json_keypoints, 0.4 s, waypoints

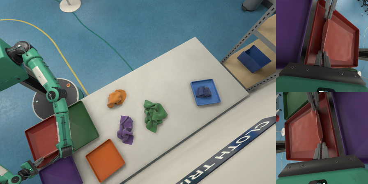R 722 -73 815, -39 47 -79, 90 0 -44, 4. L 722 78 816, -39 -47 -79, -90 0 44, 5. Base. Camera 1037 598 2015, -31 17 -94, 52 85 -1
{"right": {"points": [768.5, -129.6, 910.5, 711.3, -73.2, 820.6, 732.7, -73.2, 810.1]}, "left": {"points": [768.2, 134.5, 911.2, 710.6, 77.9, 821.5, 732.8, 78.0, 810.6]}, "base": [0.0, 0.0, 0.000]}

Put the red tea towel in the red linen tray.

{"right": {"points": [769.2, -130.2, 910.8, 705.9, -73.9, 823.8, 739.2, -73.9, 807.5]}, "left": {"points": [768.6, 135.3, 910.8, 703.9, 78.8, 824.6, 740.3, 78.9, 806.8]}, "base": [0.0, -0.1, 0.000]}
